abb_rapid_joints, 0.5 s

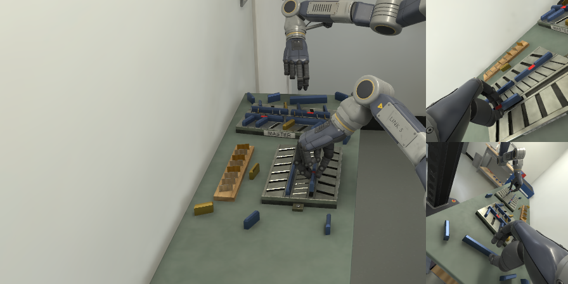R joints 43 69 -54 27 85 -107 -117, 520 -386 63, -1 8 -100, -17 98 8, 21, tips 15 29 125, 24 64 126, 6 64 125, -10 40 66, -21 40 59. L joints 59 32 -98 119 -1 -88 48, 431 134 53, 6 8 -100, -100 -4 -7, 5, tips 15 -36 124, 23 -56 126, 7 -56 125, -10 -43 55, -22 -42 50. Torso joints 647. Base. Camera 305 1344 759, 26 -85 -45, -97 -25 -8
T_ROB_R: MoveAbsJ [43.3,69.2,-53.6,26.7,85.2,-107.2,-117.4], vmax, fine, tool0;
T_ROB_R: g_MoveTo 20.6;
T_ROB_R: Set_thumb [14.7,28.7,124.6];
T_ROB_R: Set_index [24.2,64.1,125.6];
T_ROB_R: Set_middle [6.5,64.4,125.2];
T_ROB_R: Set_ring [-10.2,40.0,66.0];
T_ROB_R: Set_little [-21.4,39.5,59.1];
T_ROB_L: MoveAbsJ [58.8,31.6,-97.7,118.8,-1.2,-87.6,48.3], vmax, fine, tool0;
T_ROB_L: g_MoveTo 5.0;
T_ROB_L: Set_thumb [15.0,-36.1,124.2];
T_ROB_L: Set_index [23.5,-56.0,125.5];
T_ROB_L: Set_middle [6.6,-56.2,125.3];
T_ROB_L: Set_ring [-10.0,-43.4,55.5];
T_ROB_L: Set_little [-22.0,-41.8,50.5];
Set_torso [646.7];
Set_base [0.0,0.0,0.0];

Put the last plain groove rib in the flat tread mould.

T_ROB_R: MoveAbsJ [46.5,64.2,-54.1,32.6,83.6,-105.6,-116.6], vmax, fine, tool0;
T_ROB_R: g_MoveTo 20.3;
T_ROB_R: Set_thumb [14.4,29.0,124.6];
T_ROB_R: Set_index [24.2,64.2,125.6];
T_ROB_R: Set_middle [6.5,64.0,125.8];
T_ROB_R: Set_ring [-10.3,40.3,65.5];
T_ROB_R: Set_little [-21.1,39.6,59.1];
T_ROB_L: MoveAbsJ [61.2,31.3,-100.2,118.3,-2.2,-85.4,48.8], vmax, fine, tool0;
T_ROB_L: g_MoveTo 0.0;
T_ROB_L: Set_thumb [16.0,-47.8,120.3];
T_ROB_L: Set_index [23.0,-50.1,123.4];
T_ROB_L: Set_middle [5.8,-50.7,122.5];
T_ROB_L: Set_ring [-10.1,-43.7,55.3];
T_ROB_L: Set_little [-21.6,-41.8,50.4];
Set_base [-0.1,0.1,0.0];
